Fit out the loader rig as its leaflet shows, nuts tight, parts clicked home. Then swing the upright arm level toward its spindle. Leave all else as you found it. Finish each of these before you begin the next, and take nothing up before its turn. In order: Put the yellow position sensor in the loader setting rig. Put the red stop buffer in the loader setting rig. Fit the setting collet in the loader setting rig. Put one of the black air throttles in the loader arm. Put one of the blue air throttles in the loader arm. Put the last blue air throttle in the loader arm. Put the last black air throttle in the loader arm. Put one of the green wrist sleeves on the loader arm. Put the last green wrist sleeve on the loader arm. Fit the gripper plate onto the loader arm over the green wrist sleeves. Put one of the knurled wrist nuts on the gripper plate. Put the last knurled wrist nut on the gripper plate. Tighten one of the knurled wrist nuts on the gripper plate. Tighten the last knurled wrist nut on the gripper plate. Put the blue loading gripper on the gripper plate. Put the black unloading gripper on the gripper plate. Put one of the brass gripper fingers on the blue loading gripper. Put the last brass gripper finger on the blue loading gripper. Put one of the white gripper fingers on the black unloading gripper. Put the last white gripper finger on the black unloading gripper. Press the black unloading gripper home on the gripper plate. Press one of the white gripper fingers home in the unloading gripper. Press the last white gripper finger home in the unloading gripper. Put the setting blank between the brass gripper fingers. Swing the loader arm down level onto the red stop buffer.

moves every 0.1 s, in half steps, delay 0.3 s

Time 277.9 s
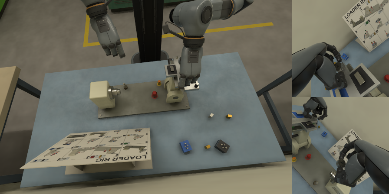C566 R467607343498600500534501406009t517528607i525563608m506545564r487542557e398521419 L529621319500600501489499599016t518476607i526432609m506456575r487460566e591602402

L500500500501438498500
L500500500501446498500
L500500500501458498500
L500500500500468500500
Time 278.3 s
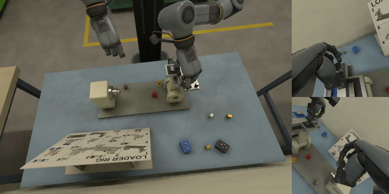C566 R467607343498600500534501406009t517528607i525563608m506545564r487542557e398521419 L529621320500600501445499584016t518476607i526432609m506456575r487460566e580604397

L499500502500482500500
hold
L500500500
hold
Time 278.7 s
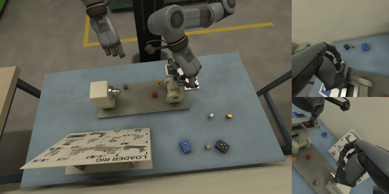C566 R466607343498600500535501406009t517528607i525563608m506545564r487542557e398521419 L529621320500600501427499568016t518476607i526432609m506456575r487460566e573604395

hold
hold
L502500501
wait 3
L500500500500516500500e488528516
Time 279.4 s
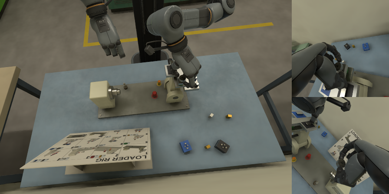C566 R467607343498600500535501406009t517528607i525563608m506545564r487542557e398521419 L529621320500600501427499568016t518476607i526432609m506456575r487460566e573604395

L500500500500532500500e474554533
L500500500500538500500e466560538
L502500501498540499500
Rt501505497i499495499r500501499 L502500501498538499500
L500500500500536500500
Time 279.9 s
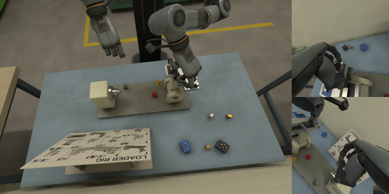C566 R466607343498600500534501406009t517528607i525563608m506545564r487542557e398521419 L529621319500600502438499578016t518476607i526432609m506456575r487460566e569613400

L500500500500522500500
hold
hold
hold
